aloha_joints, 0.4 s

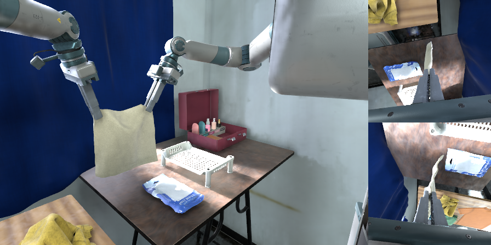R joints 57 53 -62 113 79 -68 157, 592 -191 287, 20 46 -86, -96 26 -9, 6. L joints 83 23 -90 90 -89 70 -41, 644 -1 295, 0 -32 -95, 96 -26 9, 3. Torso joints 880. Base. Camera 70 454 461, 47 -84 -27, -87 -49 1
[1.445, 0.406, -1.572, 1.563, -1.557, 1.216, -0.715, 0.02, 1.001, 0.924, -1.088, 1.979, 1.376, -1.190, 2.749, 0.05, 0.880, 0.000, 0.000, 0.000]

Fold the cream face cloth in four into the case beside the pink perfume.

[1.429, 0.407, -1.576, 1.556, -1.560, 1.209, -0.724, 0.00, 0.982, 0.925, -1.094, 1.977, 1.360, -1.173, 2.744, 0.06, 0.880, 0.000, 0.000, 0.000]
